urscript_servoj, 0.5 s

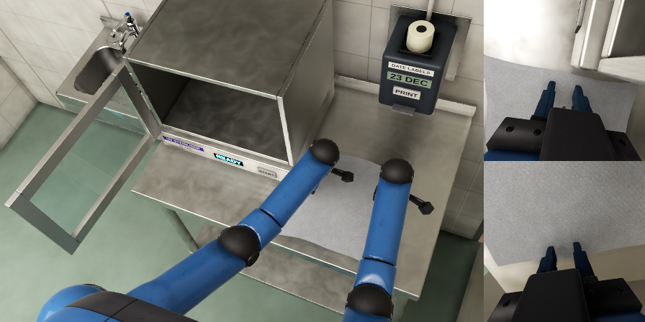R joints -7 47 54 0 -101 -83, 683 -146 31, 0 0 -100, 100 -1 0, 32. L joints -17 53 41 -16 -98 105, 685 95 34, 0 28 -96, 100 -1 0, 32. Torso joints 639. Camera 77 -229 1325, 41 35 -84, 42 -89 -17
servoj([-0.1148, 0.8145, 0.9461, -0.0010, -1.7650, -1.4474]) # right
rq_move(169) # right
servoj([-0.2921, 0.9275, 0.7084, -0.2707, -1.7118, 1.8272]) # left
rq_move(168) # left
set_torso([0.639])

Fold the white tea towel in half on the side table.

servoj([-0.1124, 0.8164, 0.8715, -0.0004, -1.6887, -1.4562]) # right
rq_move(196) # right
servoj([-0.2930, 0.9615, 0.5703, -0.2677, -1.6170, 1.8599]) # left
rq_move(211) # left
